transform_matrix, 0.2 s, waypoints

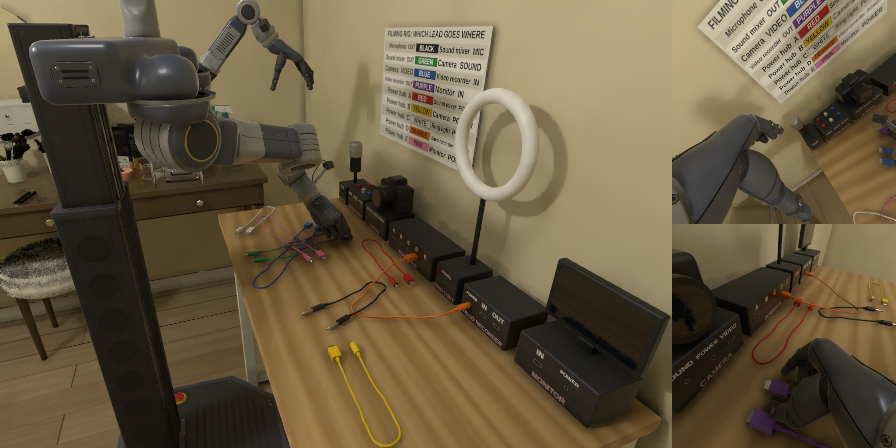R 479 141 22, 49 9 -87, 18 -98 0, 24, tips 15 19 124, 15 74 125, 6 43 74, -10 40 67, -21 39 60. L 390 414 414, 0 0 -100, -100 0 0, 96, tips 15 12 123, 21 -106 124, 4 -106 125, -13 -107 122, -28 -104 102. Base. Camera 131 -900 567, 27 87 -43, 96 -29 0
right matrix: 0.851 0.184 0.493 0.479 0.160 -0.983 0.090 0.141 0.501 0.002 -0.866 0.022; gripper: 0.024; thumb: 0.015 0.019 0.124; index: 0.015 0.074 0.125; middle: 0.006 0.043 0.074; ring: -0.010 0.040 0.067; little: -0.021 0.039 0.060
left matrix: 0.000 -1.000 -0.002 0.390 -1.000 0.000 -0.002 0.414 0.002 0.002 -1.000 0.414; gripper: 0.096; thumb: 0.015 0.012 0.123; index: 0.021 -0.106 0.124; middle: 0.004 -0.106 0.125; ring: -0.013 -0.107 0.122; little: -0.028 -0.104 0.102
base: 0.000 0.000 0.000

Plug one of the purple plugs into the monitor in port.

right matrix: 0.850 0.184 0.494 0.477 0.159 -0.983 0.091 0.146 0.502 0.002 -0.865 0.020; gripper: 0.025; thumb: 0.015 0.019 0.125; index: 0.015 0.075 0.126; ring: -0.010 0.040 0.066
left matrix: 0.000 -1.000 0.000 0.390 -1.000 0.000 -0.001 0.414 0.001 0.000 -1.000 0.414
base: 0.000 0.000 0.001
